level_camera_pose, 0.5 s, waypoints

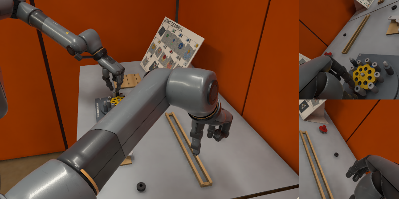R 138 397 453, -1 100 -1, 70 1 71, 61, tips 17 10 124, 27 86 125, 6 89 125, -13 40 67. L -146 486 894, 3 100 -1, -93 4 38, 6, tips 17 -31 123, 25 -61 125, 6 -45 64, -14 -42 56. Base. Camera 559, 0 52 85, 100 0 0
R534599363499600499570501571061t500500500i500500500m500500500r500500500 L463622473503600499407504538006t500500500i500500500m500500500r500500500 B500500500

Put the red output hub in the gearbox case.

R539599400500600500574500567040t500508499i499489500m500487500 L464602502501600499402501522009t500502500i500497500m500500508r500502509
